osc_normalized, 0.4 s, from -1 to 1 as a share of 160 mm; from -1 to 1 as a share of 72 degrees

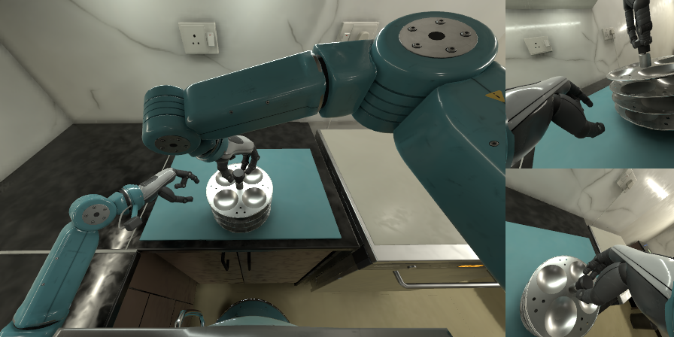R 421 36 190, 0 -1 -100, 66 -75 0, 32, tips 15 23 124, 24 70 125, 6 70 125. L 446 186 83, 22 -58 -79, -87 24 -42, 25, tips 16 -19 125, 16 -74 126, 6 -43 74. Base. Head 0 48. Camera 148 0 508, 67 0 -74, 0 -100 0

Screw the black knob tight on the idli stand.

[-0.007, 0.002, -0.001, 0.001, 0.002, 0.603, 0.27, 0.008, 0.002, 0.000, 0.000, 0.000, 0.000, 0.006, 0.000, 0.000, 0.000, 0.000, 0.000, 0.000, 0.000, 0.000, 0.48, 0.000, 0.000, 0.000, 0.000, 0.000, 0.000, 0.000, 0.000, 0.000, 0.000, 0.000, 0.000, 0.000, 0.000]
